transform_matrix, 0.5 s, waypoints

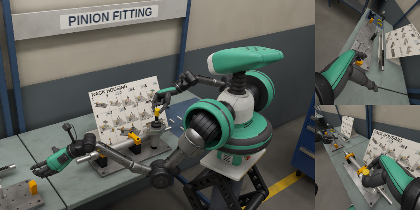R 366 64 234, -19 60 -78, 95 30 1, 6, tips 16 35 123, 15 67 125, 7 45 63, -10 43 56, -22 42 51. L 524 608 164, 88 -3 -48, 13 -95 30, 96, tips 15 12 123, 21 -106 124, 4 -106 125, -13 -107 122, -28 -104 102. Base. Camera -489 1260 1091, 51 -71 -49, -78 -62 8
right matrix: -0.241 0.953 -0.186 0.366 0.741 0.304 0.599 0.064 0.627 0.007 -0.779 0.234; gripper: 0.006; thumb: 0.016 0.035 0.123; index: 0.015 0.067 0.125; middle: 0.007 0.045 0.063; ring: -0.010 0.043 0.056; little: -0.022 0.042 0.051
left matrix: 0.466 0.127 0.876 0.524 0.321 -0.946 -0.034 0.608 0.825 0.297 -0.482 0.164; gripper: 0.096; thumb: 0.015 0.012 0.123; index: 0.021 -0.106 0.124; middle: 0.004 -0.106 0.125; ring: -0.013 -0.107 0.122; little: -0.028 -0.104 0.102
base: 0.000 0.000 0.000

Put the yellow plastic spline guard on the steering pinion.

right matrix: -0.234 0.953 -0.192 0.368 0.742 0.303 0.598 0.065 0.629 -0.003 -0.778 0.234; gripper: 0.009; thumb: 0.016 0.034 0.123; index: 0.015 0.070 0.125; little: -0.021 0.042 0.051
left matrix: 0.466 0.127 0.875 0.524 0.321 -0.946 -0.034 0.608 0.824 0.297 -0.482 0.163
